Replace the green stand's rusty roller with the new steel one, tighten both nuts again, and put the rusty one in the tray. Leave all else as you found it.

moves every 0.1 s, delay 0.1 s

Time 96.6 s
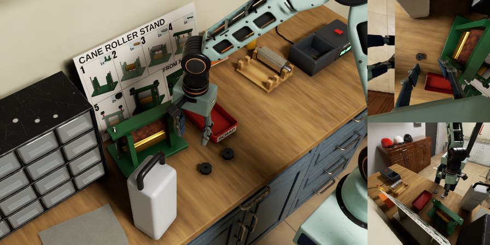C551 R508723428502600503412500547058e575597412

R476476512500514500500
R473481513500514500500
R471487514500514500500
R469493514500514500500
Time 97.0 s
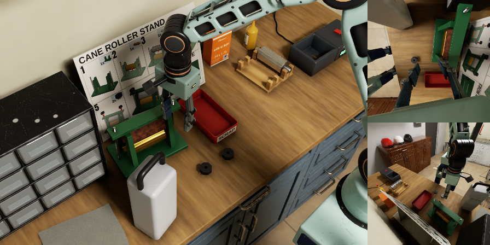C551 R496714434503600502426501567058e570600412

R467498514500514500500
R466499514501514500500
R467499514501514501500
R473503511501511501500
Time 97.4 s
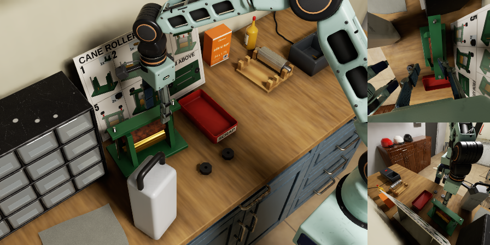C551 R483713439503600501440501580058e559609414

R481508509501508501500
R489511506
R496510503
R499506500500500500500
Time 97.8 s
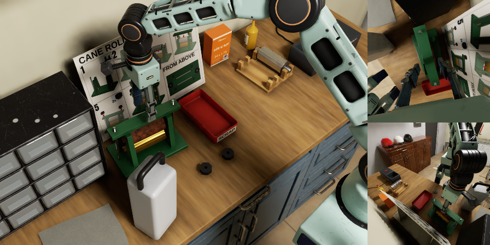C551 R478718441503600502446500584058e554614415

hold
hold
hold
hold
hold
